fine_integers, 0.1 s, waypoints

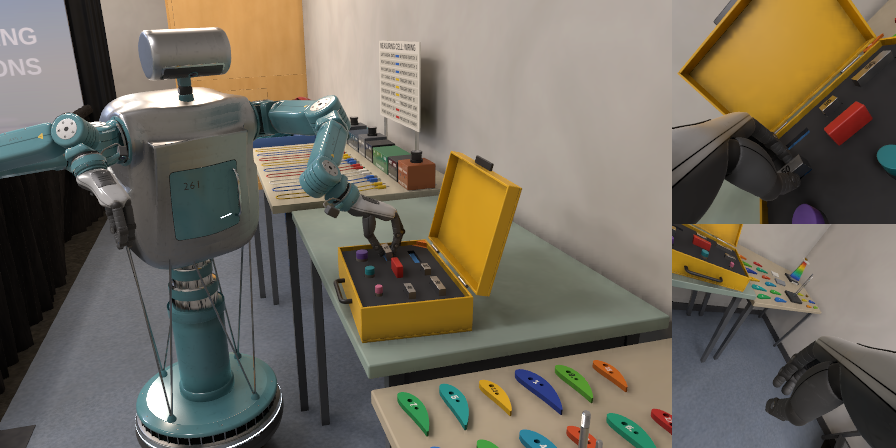R 424 -337 982, 0 0 -100, 100 -1 0, 16, tips 15 31 125, 22 62 126, 4 62 125. L 670 147 881, 10 16 -98, -53 -83 -19, 9, tips 14 -34 124, 20 -57 125, 4 -59 125. Base. Camera 1472 -705 1347, -71 62 -33, 67 74 -5
42423,-33701,98185,-22308,-22103,-37,1604,1526,3126,12454,2157,6220,12574,439,6240,12521,66976,14671,88118,-28416,8264,-698,900,1385,-3395,12412,1999,-5725,12523,406,-5865,12482,0,0,0

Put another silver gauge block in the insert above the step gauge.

42449,-33708,98175,-22305,-22102,-33,1570,1455,3160,12453,2156,6214,12575,442,6229,12519,66626,14481,88017,-28481,8287,-830,0,1712,-4885,11865,2016,-4648,12166,434,-5534,12304,13,-7,-3
